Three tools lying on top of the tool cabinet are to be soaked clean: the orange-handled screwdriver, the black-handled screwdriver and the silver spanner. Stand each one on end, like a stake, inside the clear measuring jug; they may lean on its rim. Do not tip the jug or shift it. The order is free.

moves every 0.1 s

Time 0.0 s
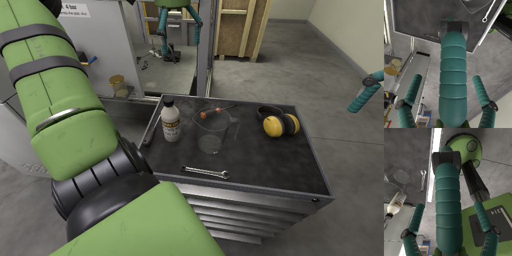C547 R569544287500600500560500420102e590517227 L488546369500600500560500420102e436509326

hold
R500498500 L500498500
R500492500e500492500 L500492500e500492500
R500483500e500483500 L500483500e500483500
R500474500e499475500 L500474500e500475500
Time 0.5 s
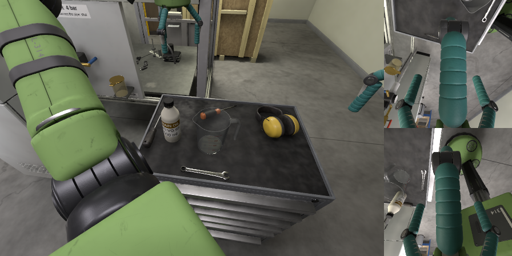C547 R569543287500600500560500420102e590517227 L488546369500600500560500420102e436509325

R499467500e498470501 L500467500e502470499
R499467500e498470501 L500467499e501470499
R500468500e499470500 L500468500e501470499
R500471500e500471500 L500470500e500471500
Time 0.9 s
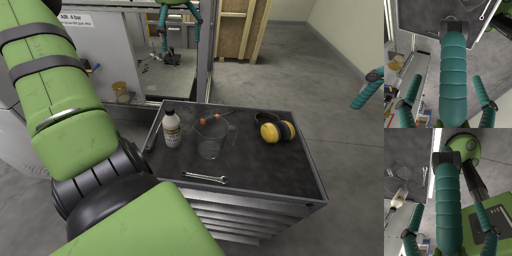C547 R569542287500600500560500420102e589516228 L488544369500600500560500420102e437508325

R501472500e500471499 L500471501e500471500
R500472500e500472500 L500472500e500472500
R500473500e500473500 L500473500e500473500
R500475500e501474500 L500476500e499474500
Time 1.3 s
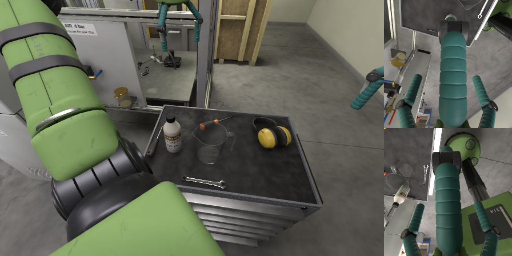C547 R569542287500600500560500420102e589516228 L488544369500600500560500420102e437508325

R500482500e503478499 L500482500e497478501
hold
hold
hold
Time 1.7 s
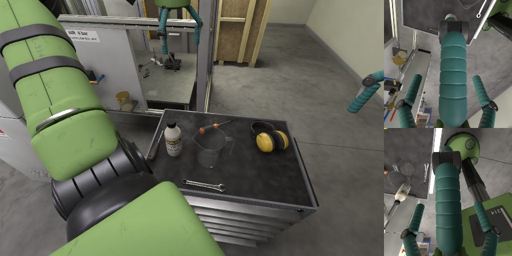C547 R569544287500600500560500420102e590517228 L488546369500600500560500420102e436509326

hold
hold
hold
L500503494500504500500
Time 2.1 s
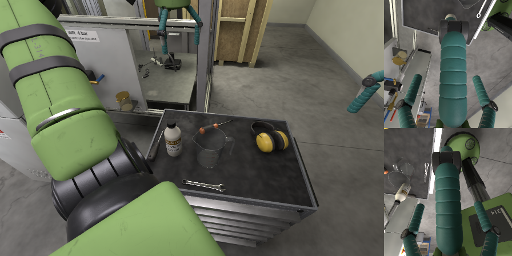C547 R569544287500600500560500420102e590517227 L488546369500600500560500420102e436509326

L501508488500509500500
L501522479500517500500
L502534471500523500500
L502545466500527500500
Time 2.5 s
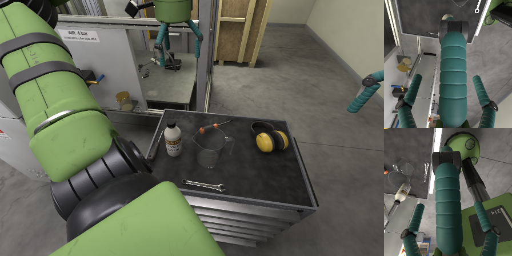C547 R569544287500600500560500420102e590517228 L488553362500600500544500410102e432514326

L503551463500529500500
L503555463500529500500e479543508
L503557464499529500487e482538505
L503559465499528500500e485529501
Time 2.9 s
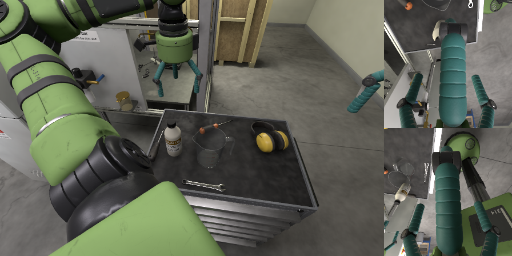C547 R569544287500600500560500420102e590517227 L489571351500600501514501401092e425527328

L503561466499527500476
L503562467500526500500
L502563468500526500482
L501564469500525500500
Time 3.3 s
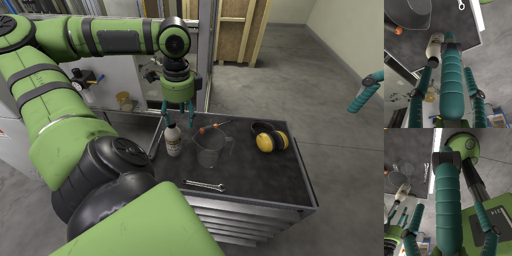C547 R569544287500600500560500420102e590517228 L490592340500600501484501401061e421532328

L501566471499524500482
L502568473499523500500
L502569475499522500482
L502571477499521500500
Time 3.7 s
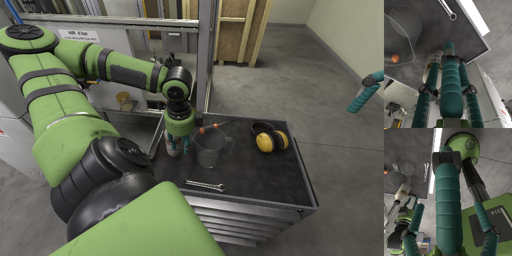C547 R569544287500600500560500420102e590517227 L490614332499600500460500409033e423536331

L501571479500520499500
L501573481500518499500
L500573484500516499500
L500569488500512500500
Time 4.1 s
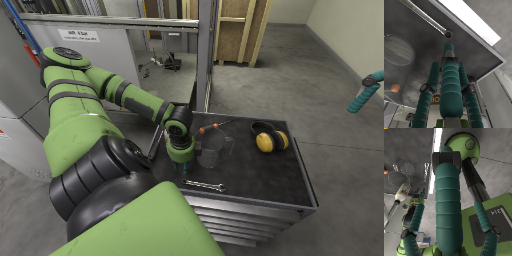C547 R569544287500600500560500420102e590517227 L491635327500600500444499417033e428549337

L500562492500510500500
L500547495
L500533498501504500500
L500518499
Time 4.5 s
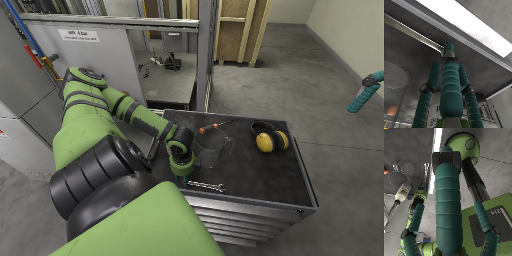C547 R569544287500600500560500420102e590517227 L491653325499600500436499423033e431561339

hold
hold
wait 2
L501501501
L502503502500500499500
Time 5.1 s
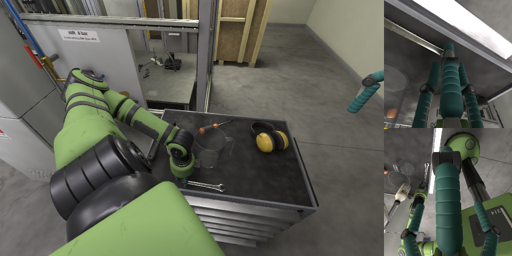C547 R569544287500600500560500420102e590517227 L491654325499600500436500423033e432563339

L503505503
L502506502
L501507501
L500507500
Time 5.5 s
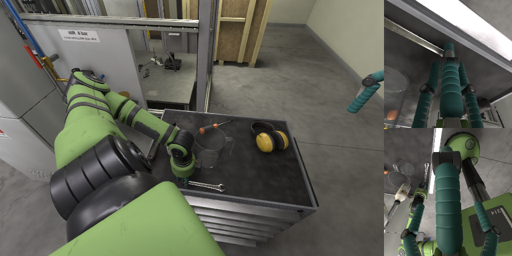C547 R569544287500600500560500420102e590517227 L491656325500600500436500423033e432564339

L500507500
L500507500
L500508500
L500508500
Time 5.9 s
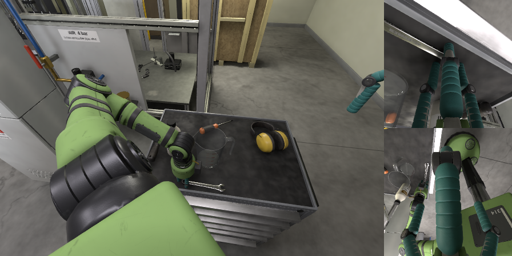C547 R569544287500600500560500420102e590517227 L492658325500600500436500423033e432566339

L500508500
L500500500
hold
hold
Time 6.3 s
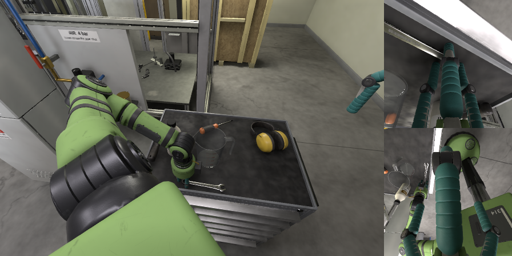C547 R569544287500600500560500420102e590517228 L492658326500600500436500423033e432566339

hold
hold
hold
L500499500500501500467
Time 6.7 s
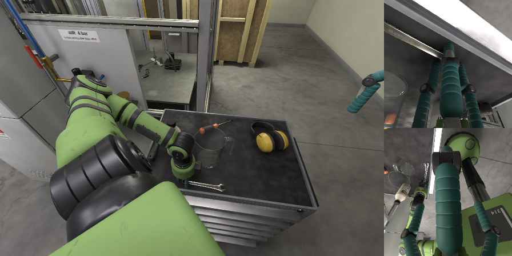C547 R569544287500600500560500420102e590517228 L492658325500600500436500423033e432566339

hold
hold
hold
hold
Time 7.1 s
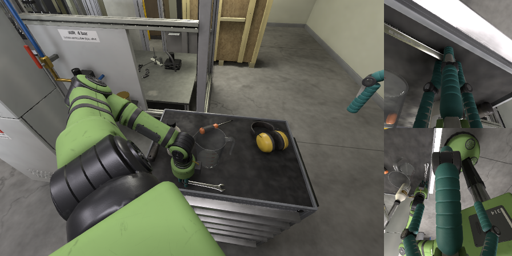C547 R569544287500600500560500420102e590517227 L492658325500600500435500424022e432566339

hold
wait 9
L500489500
L500477500500499499500
L501455501499497499500
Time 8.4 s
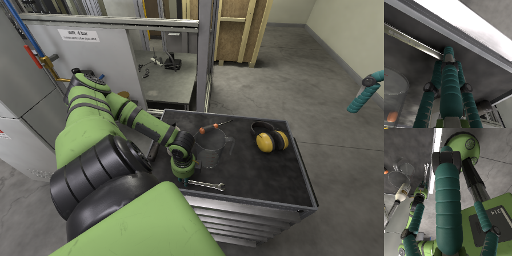C547 R569544287500600500560500420102e590517227 L492657325500600500435500424021e432564339

L503439501497494499500
L507427501494489498500
L510425501492484497500
L514428501489479496500
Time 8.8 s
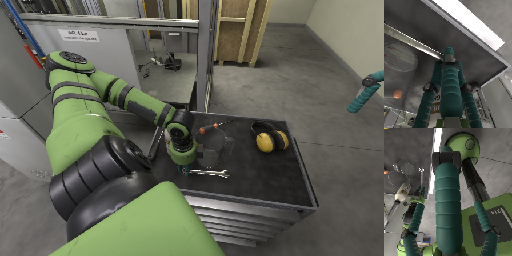C547 R569544287500600500560500420102e590517227 L493635326503600496444498417021e428549337

L517433502486474496500
L519440503483471496500
L520446503482469497500
L521453503481468498500
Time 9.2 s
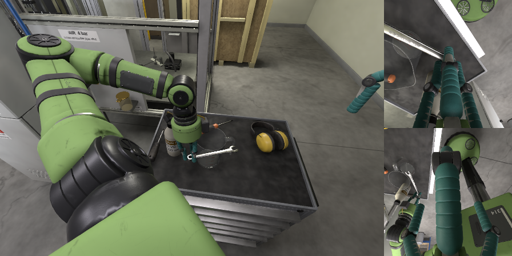C547 R569544287500600500560500420102e590517228 L498615327510598482470485406021e425541334

L522457504480468499500
L522462504479468501500
L522465504478469502500
L521469503477470504500
